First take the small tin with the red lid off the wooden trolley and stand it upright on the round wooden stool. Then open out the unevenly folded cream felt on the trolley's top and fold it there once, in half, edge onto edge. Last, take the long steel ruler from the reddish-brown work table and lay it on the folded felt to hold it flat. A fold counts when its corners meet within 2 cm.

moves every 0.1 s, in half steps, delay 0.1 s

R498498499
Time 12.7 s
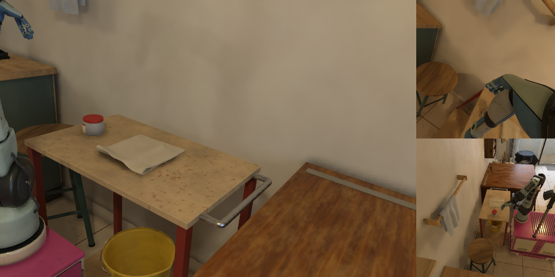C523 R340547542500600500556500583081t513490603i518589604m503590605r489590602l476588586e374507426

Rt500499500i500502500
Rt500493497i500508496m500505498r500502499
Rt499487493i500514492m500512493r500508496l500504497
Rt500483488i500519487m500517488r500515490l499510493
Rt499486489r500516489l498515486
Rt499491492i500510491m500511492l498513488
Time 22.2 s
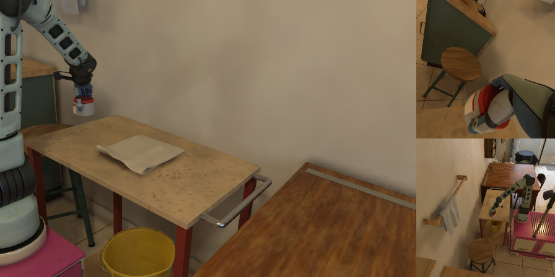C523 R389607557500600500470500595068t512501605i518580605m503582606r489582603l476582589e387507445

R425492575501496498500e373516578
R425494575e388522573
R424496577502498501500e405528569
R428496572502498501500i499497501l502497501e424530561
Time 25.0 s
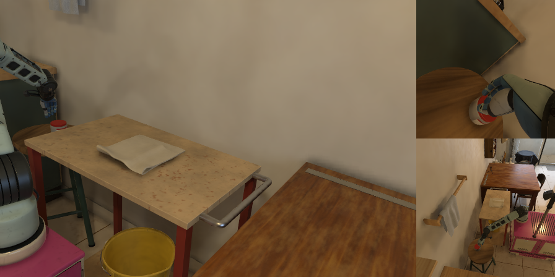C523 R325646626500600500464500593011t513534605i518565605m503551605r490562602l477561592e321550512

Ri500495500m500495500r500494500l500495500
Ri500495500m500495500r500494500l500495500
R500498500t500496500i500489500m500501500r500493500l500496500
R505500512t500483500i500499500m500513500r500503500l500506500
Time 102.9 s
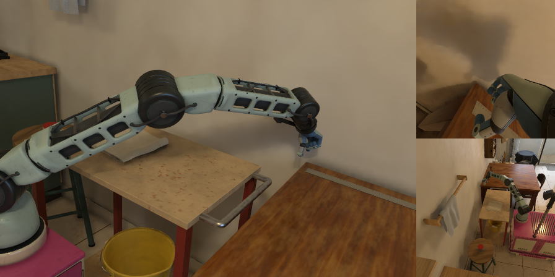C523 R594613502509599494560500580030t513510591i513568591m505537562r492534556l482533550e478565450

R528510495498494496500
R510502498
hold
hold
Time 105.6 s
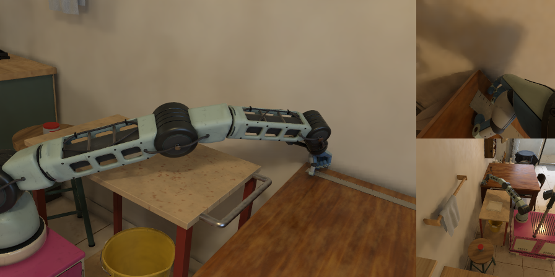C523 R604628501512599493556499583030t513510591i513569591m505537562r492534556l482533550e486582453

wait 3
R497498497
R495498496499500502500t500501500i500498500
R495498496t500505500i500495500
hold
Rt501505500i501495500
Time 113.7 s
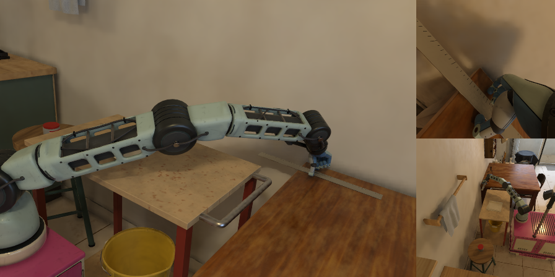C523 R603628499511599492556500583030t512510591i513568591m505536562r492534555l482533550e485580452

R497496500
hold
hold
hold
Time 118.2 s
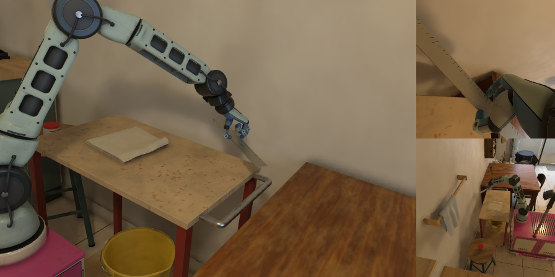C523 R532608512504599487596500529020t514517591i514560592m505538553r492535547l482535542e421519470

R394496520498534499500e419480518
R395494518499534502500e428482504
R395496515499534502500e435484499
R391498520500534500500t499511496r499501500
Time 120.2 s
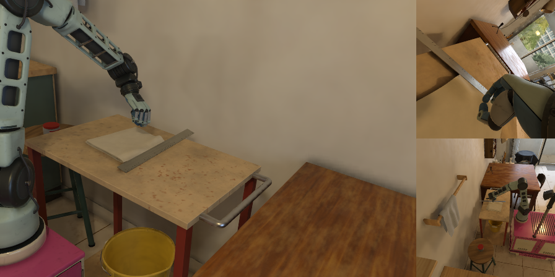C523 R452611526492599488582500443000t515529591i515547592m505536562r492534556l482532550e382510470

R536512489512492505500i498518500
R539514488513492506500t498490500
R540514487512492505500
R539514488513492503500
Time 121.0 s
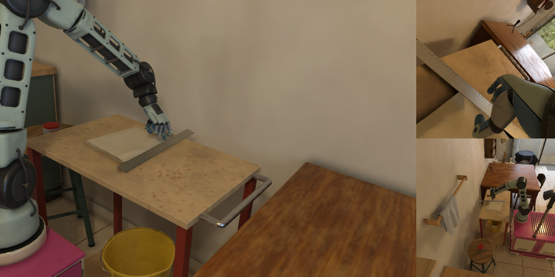C523 R468618522486599504587515454030t513510591i513569592m505536563r492534556l482532550e387510469

R516504493506496502500
hold
R500498500
hold
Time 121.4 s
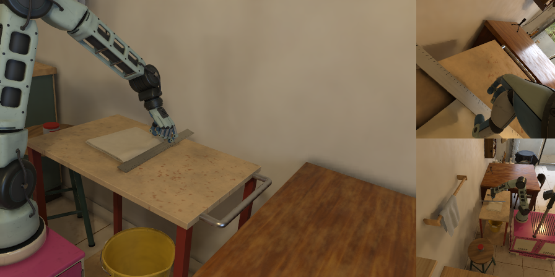C523 R471619521484598508588518457030t513510591i513569592m505536563r492534556l482532550e389511469

R498498499
hold
hold
R498500499
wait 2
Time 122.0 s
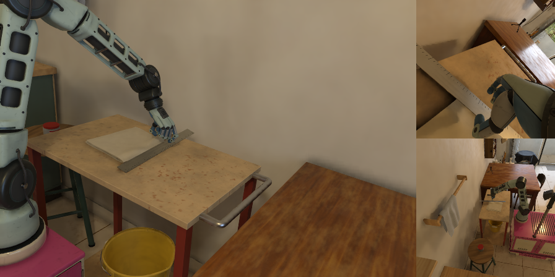C523 R472619521484598508588518456030t513510591i513569592m505536563r492534556l482532550e389511469

hold
R497510497
R498524496
R498528496
R498524496
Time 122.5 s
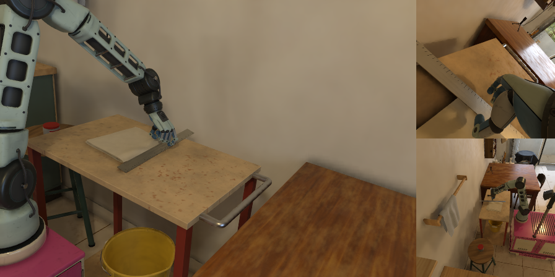C523 R472623521484598508588518456030t513510591i513569592m505536563r492534556l482532550e389511471

R497514497
hold
R498498499
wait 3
R498500499
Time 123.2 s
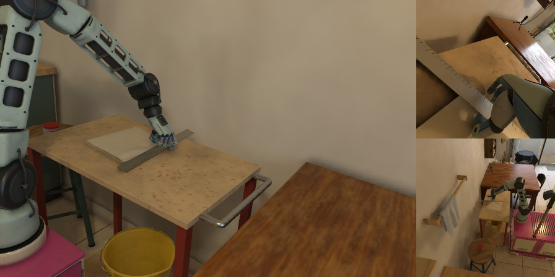C523 R471626520484598508588518456030t513510591i513569592m505536563r492534556l482532550e390512473

R498506499
R498508499
R498508499
R498510499
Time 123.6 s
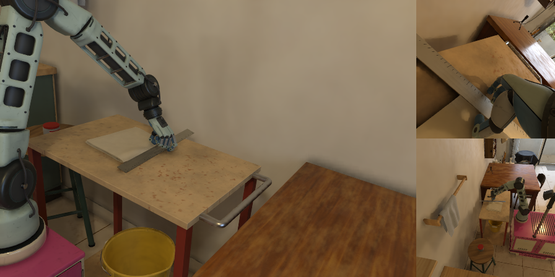C523 R471627520484598508588518456030t513510591i513569592m505536563r492534556l482532550e390512474

R498498499
Rt500500499
hold
hold
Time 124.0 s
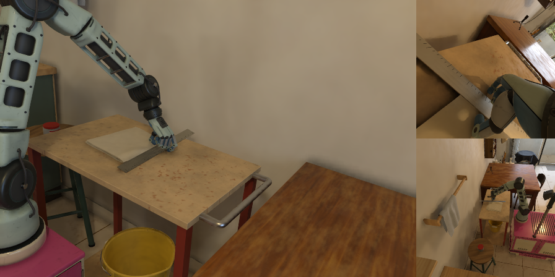C523 R471627520484598508588518456030t513510591i513569591m505536563r492534556l482532550e390512474

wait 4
R499498502t500501500i500498500
Rt500505500i500495500
hold
R498498499501500498500t501505500i501495500
Ri501495500
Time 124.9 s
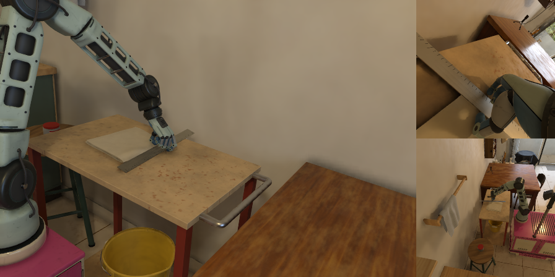C523 R471628521484598508588518456025t513513591i513565592m505536563r492534556l482532550e390512475

Rt501503500i501495500
R498498499i500495500
Rt500502500i500495500
Rt499499500i500499500
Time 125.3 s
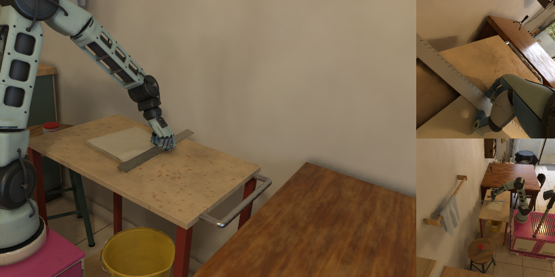C523 R471628521485598508588517457019t514516591i514560592m505536563r492534556l482532550e390512475

R498500499t500503499i501495498m500500498r500500498l500501499
Rt500505499i501494498m500500497l500500498
Rr499500497
Rm500500497l501500498
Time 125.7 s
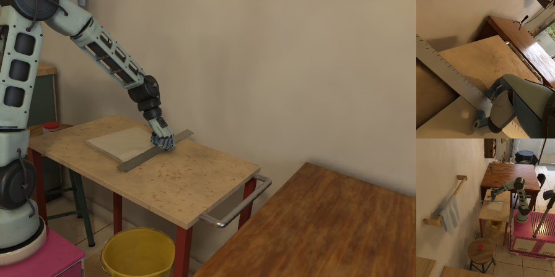C523 R471628521485598508588517456016t514518591i514556591m505536560r492534554l482533549e390512475

Rt500504499i500497499m500500497r500500498l501500498
Rr500500498
Rt500504499i500498500m500500497r500500498l500500498
Ri500497500r500500498l500500498
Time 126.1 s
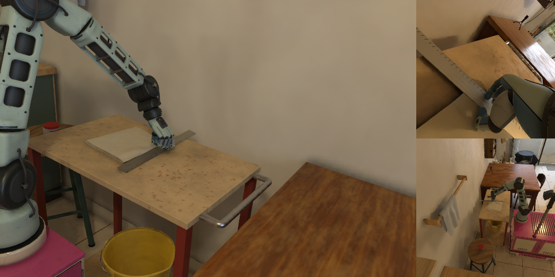C523 R471628521485598508588517456010t514522590i515552590m505536557r492534552l483533547e390512475

Rt500503499r500500498
Ri500497500m500501499
Rt501500500i499501501m500501500
Rt498493501i498510502m500500503r500500502l500500501
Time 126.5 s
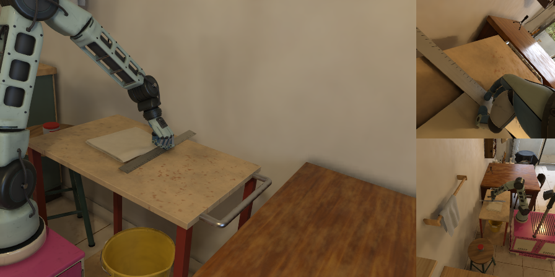C523 R471628521485599508588517456006t514524589i515549590m505537555r492534550l482533545e390512475

Rt499488503i498518502m500500505r500500505l500500503
Rt499488501i498518501m500500505
Ri498516501m500500505l500500503
Rt499495499i498511500r500500502l500500502
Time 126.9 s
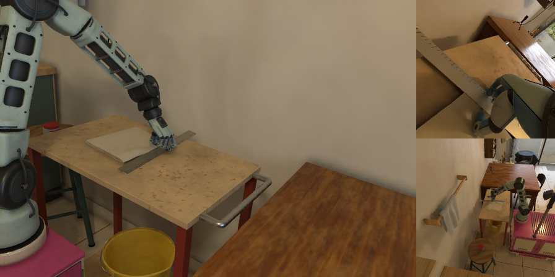C523 R471627521485599508588517456025t513513591i514565590m505537560r492534554l482533548e390512475

Rt500498500i499508501
Rt500499500i500502500l500500501
Ri500500501
Ri500499501
hold
Ri500499501
Ri500498501
R497488500
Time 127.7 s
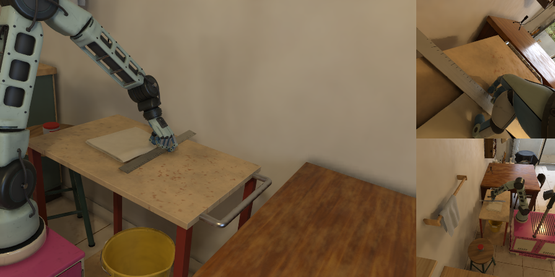C523 R472628521485599508588517456031t513510591i513571591m505537563r492534555l482533550e390512475

R499470502i500498501
R505464512498500499500i500499500
R512470529497500495500
R519482542497500492500
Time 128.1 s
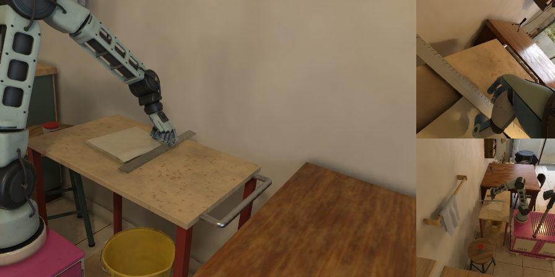C523 R472622523486599507589516456030t513510591i513569592m505537563r492534555l482533550e390512473

R521492547497500492500
R519498542498500493500
R517498538497500495500
R510498525498500496500
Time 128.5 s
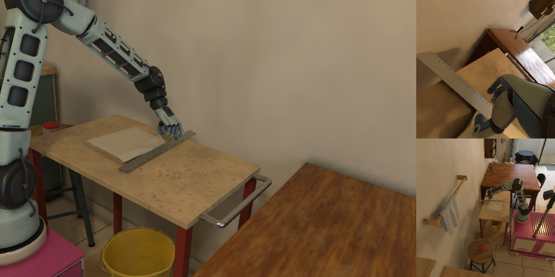C523 R477621532491599505589510456030t513510591i513569592m505537563r492534555l482533550e390514481

R504498511
hold
hold
R504510495500502500500
R510520495
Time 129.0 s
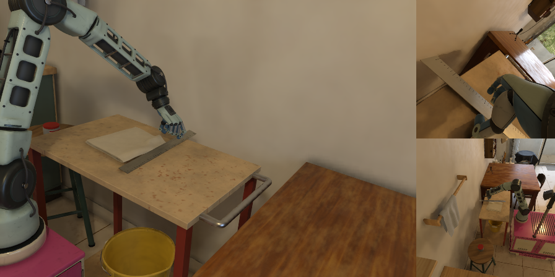C523 R479621534492600504589509456030t513510591i513569592m505537563r492534555l482533550e391516484

R510524495500504500500
R508520497
R505514497
hold
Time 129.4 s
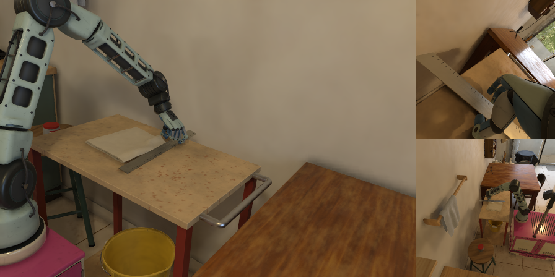C523 R481626534492600504588509454030t513510591i513569592m505537563r492534555l482533550e393518488

hold
hold
R498498499
R498504499
R498508499
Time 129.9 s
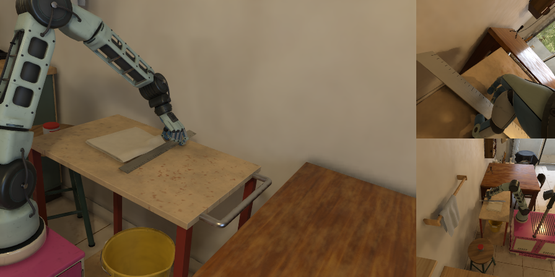C523 R481627534492600504588509454030t513510591i513569592m505537563r492534555l482533550e393518489

R498510499
R498496499
hold
hold
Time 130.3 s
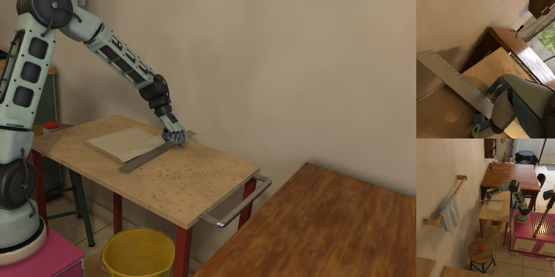C523 R481628534492600504588509454030t513510591i513569591m505537563r492534555l482533550e393518489

hold
R498498499
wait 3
R498500499500502500500t500502500i500497500
Rt501505500i501495500
hold
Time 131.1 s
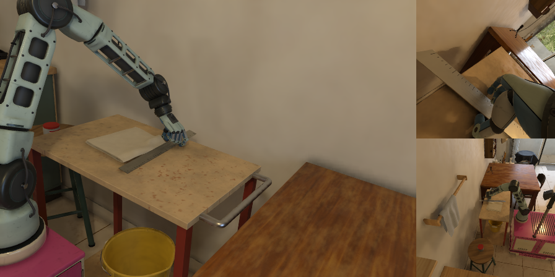C523 R481628534492600504588509453030t513510591i513568591m505537563r492534555l482533550e393519490

Rt501505500i501495500
Rt500503500i500495500
Ri500495500
Rt500501500i500495500
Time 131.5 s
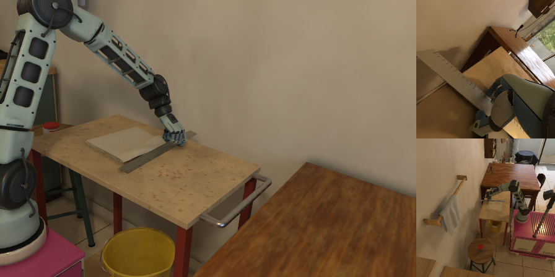C523 R481628534492600504588509453020t514516591i514561591m505537563r492534555l482533550e393519490

Rt499498500i500499500
Rt500501499i501497499m500500498r500500498l501500499
Rt500503499m500500497l501500498
R497500497t501505499i501495499r500500497
Rm500500497l500500498
R498500499m500500497r500500498l500500498
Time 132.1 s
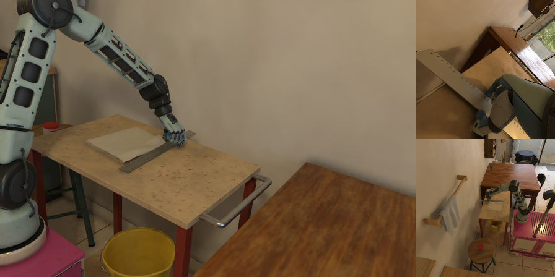C523 R481628534492600504588509453019t514516590i514560592m505537560r492534553l483533548e393519490

Rr500500498
Ri500494498m500500497r500500498l501501498
hold
Rm500500498r500501498l500501498
hold
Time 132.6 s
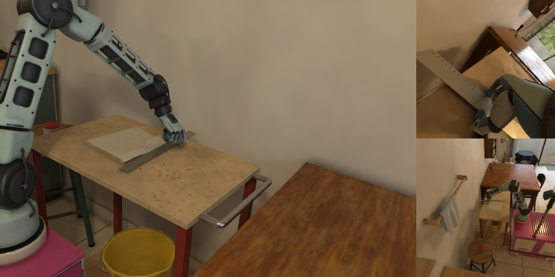C523 R481628534492600504588509453019t514517590i514560592m505537556r492534551l483533545e393519490

hold
R498494499r499501499l500501500
R498486499m500500501r499501500l500500501
R498482499500500497500r500500501
R498480499m500500502r500500502l500499502
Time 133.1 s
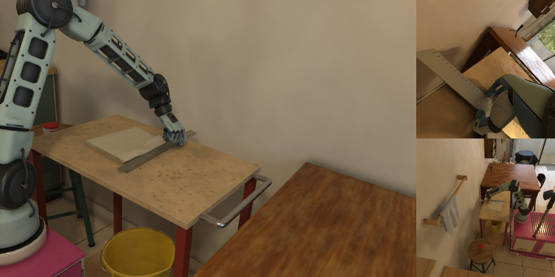C523 R481627534492600504588509453019t514517591i514560592m505537555r491535549l482534544e393518489

R498482499500500497500
R498486499498500496500r500500501
R497488500
R497488500498500496500
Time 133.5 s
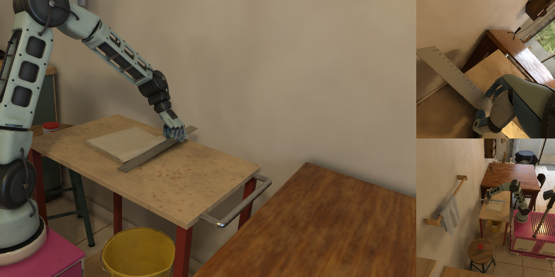C523 R481624534495600503588506453019t514517591i514560592m505537557r492535551l482533546e392517488

R498490499498500496500
R498490499498500496500
R498490499498500496500
R497490500498500496500
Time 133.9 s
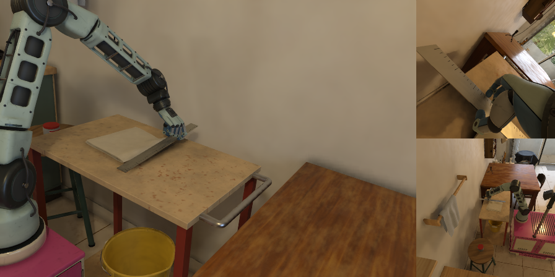C523 R481622534497600502588503453019t515517591i514560592m505537557r492535551l482533546e390517487

R498490499497500497500
R498490499497500497500
R498492499
R498494499500500497500
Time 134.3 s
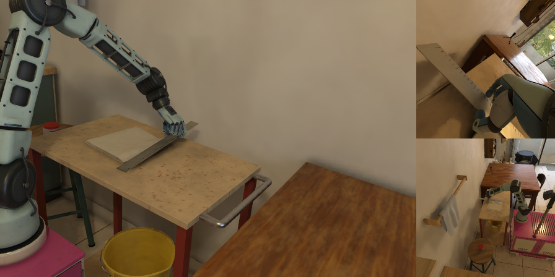C523 R481621534500600500588501453019t515517591i514560592m505537557r492535551l482533546e389517487

hold
hold
R504498495500504500500
R511500491500508500500
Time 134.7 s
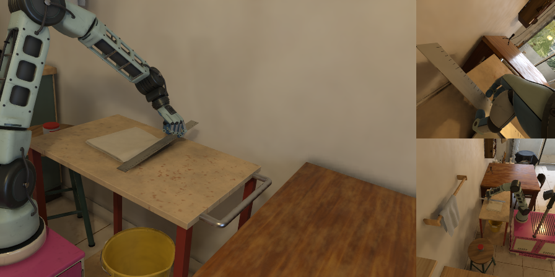C523 R481621534501600500588499453019t515517591i514560592m505537557r492535551l482533546e389517487

R513500488500508500500
R516498487500508500500
R516498487500510500500
R516498487500510500500t498503499m500500501
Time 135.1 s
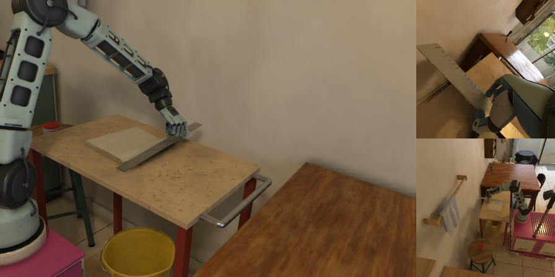C523 R484621532501600500585499448019t515517591i514559592m505537557r492535551l482533546e390518489

R515498489500508500500
R515498489500508500500
R516500487500510500500
R517502486500510500500
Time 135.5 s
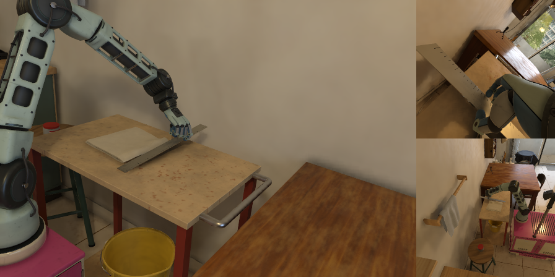C523 R487621529500600500582500442019t514517591i514560592m505537558r492535551l482533546e392519491

R515506486500508500500
R513510488500508500500
R513516488500508500500
R513518488500506500500
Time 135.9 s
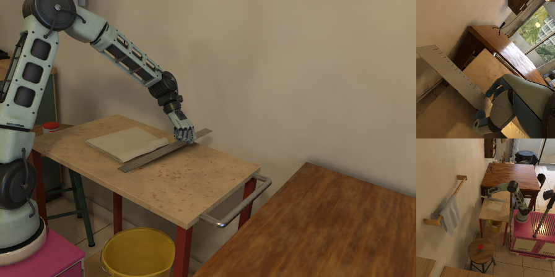C523 R491623527500600500578500437019t514517591i514560592m505537558r492535551l482533546e395521493

R512520489500506500500
R509518489500506500500t501504499i501495499
R505512494t501505499i500496500m500500499
R501502496t501503501i500497502m500500505r500499505l500499504
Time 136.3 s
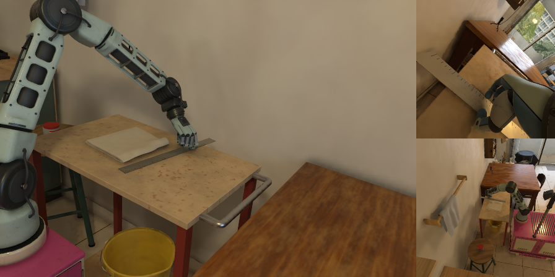C523 R494628525500600500574500433013t513520590i515554590m505537558r492535551l482533546e397523497

Rt501503501i500497502
Rt500503501i500496501
Rt500495500i499511500r500500501
Rt498485500i497523499
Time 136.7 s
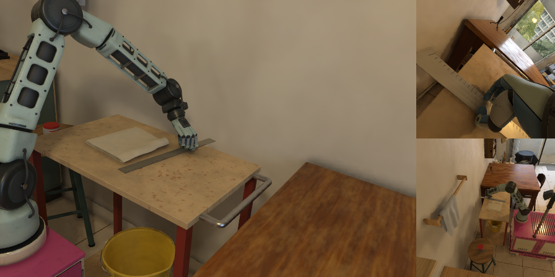C523 R494628524500600500574500433007t514524591i515550592m505536562r492534555l482532550e397523497

Rt498481499i497526498
Rt497484499i498515499
Rt499489498i500501500
Rt500499499i500495501
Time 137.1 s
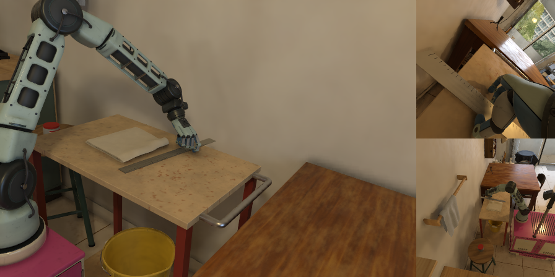C523 R494628524500600500574500433034t512508591i512574590m505537563r492534556l482532550e397523497

Rt501502499
Rt502503499
Rt502503499i500499500
hold
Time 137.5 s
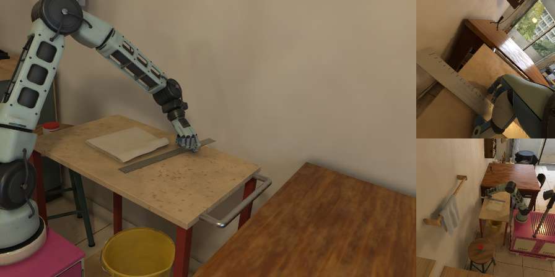C523 R494629524500600500574500433033t512508591i513569591m505537563r492534556l482532550e397523497

hold
R497480497
R491466492t499500500
R480472480
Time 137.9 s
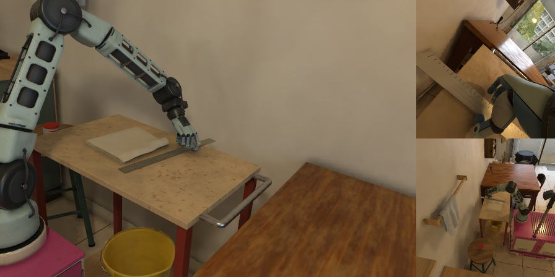C523 R494626524500600500574500433030t513510591i513569591m505537563r492534556l482532550e397523496

R469488468
R464496462
R463498460500498500500
R466498466
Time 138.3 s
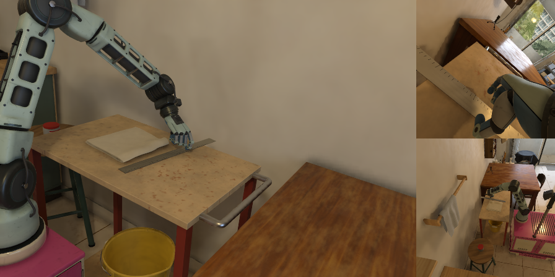C523 R488624517500600500574500433030t513510591i513569591m505537563r492534556l482532550e393518489

R471498470
R483498483
hold
hold
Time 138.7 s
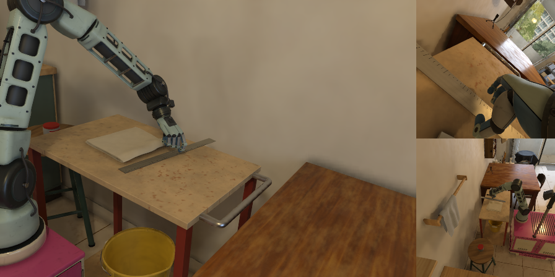C523 R483624513500600500575500434030t513510591i513569591m505537563r492534556l482532550e390515483

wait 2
R498506499
R498512499
R498514499
R498512499
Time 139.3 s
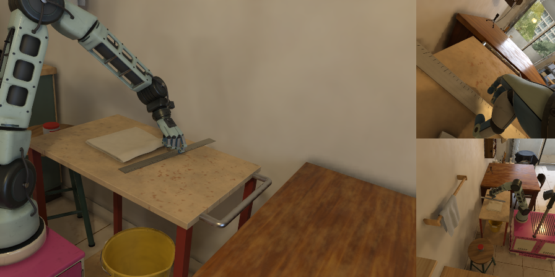C523 R483626513500600500575500434030t513510591i513569591m505537563r492534556l482532550e390516484

hold
hold
R498498499
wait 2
R498502499
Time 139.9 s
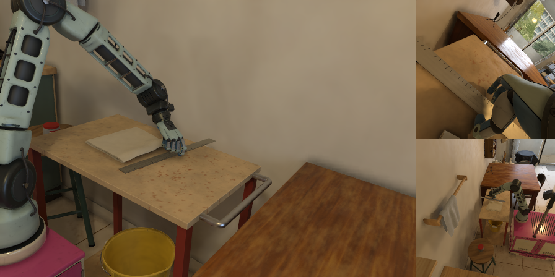C523 R483628513500600500575500434030t513510591i513569591m505537563r492534556l482532550e391516486

R498506499
R498510499
R498510499
R498498499
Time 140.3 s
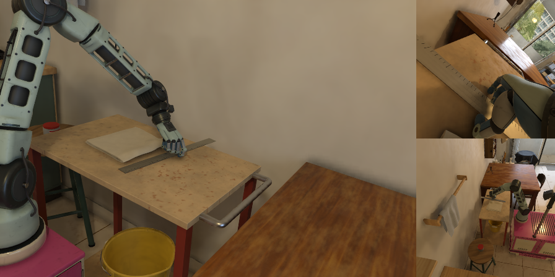C523 R483629513500600500575500434030t512510591i513569591m505537563r492534556l482532550e391517487

Rt501499500
hold
hold
R498498499
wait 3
R500500497t501503500i501496500
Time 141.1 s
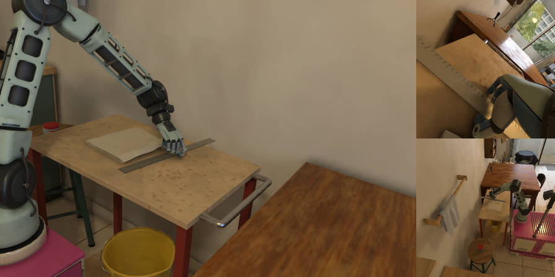C523 R483629513500600500575500434030t513510591i513569591m505537563r492534556l482532550e391517487

Rt501505500i501495500
hold
R498498499t500505500i500495500
Ri500495500
Rt500498500i500495500
